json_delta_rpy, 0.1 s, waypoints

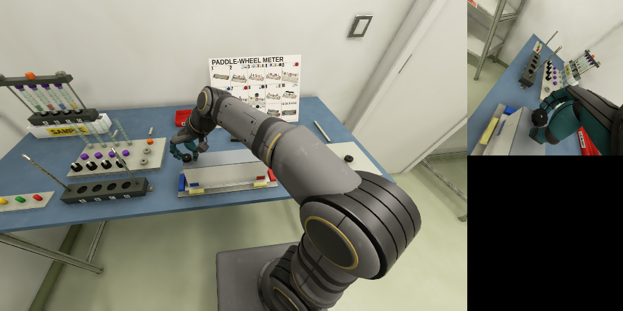R 390 248 140, 0 -2 -100, 38 93 -1, 36, tips 12 15 104, 20 64 105, 5 63 105. Base. Head -7 47. Camera 18 149 529, 68 -8 -73, -12 -99 0

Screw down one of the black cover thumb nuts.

{"arm": {"position": {"x": 0.0, "y": 1.5, "z": 0.3}, "rotation": {"roll": 0.9, "pitch": 0.3, "yaw": 57.8}, "grip": 0.46, "thumb": {"thumb_x": 0.0, "thumb_y": -0.2, "thumb_z": 0.0}, "index": {"index_x": -0.2, "index_y": -0.1, "index_z": 0.0}, "middle": {"middle_x": -0.5, "middle_y": -0.1, "middle_z": 0.0}}, "base": {"forward": 0.0, "left": -0.1, "turn_left": 0.0}, "head": {"pan": 0.5, "tilt": 0.1}}
